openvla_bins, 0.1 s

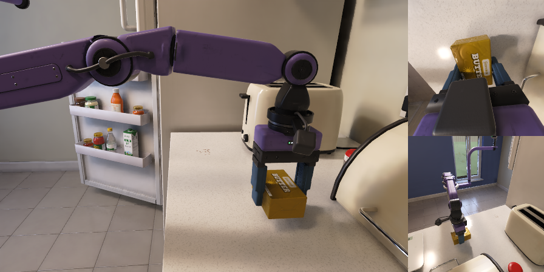R 131 103 464, -3 94 33, 99 -1 11, 66. Camera 300, 3 -94 -33

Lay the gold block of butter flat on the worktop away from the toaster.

128 129 127 128 128 128 155
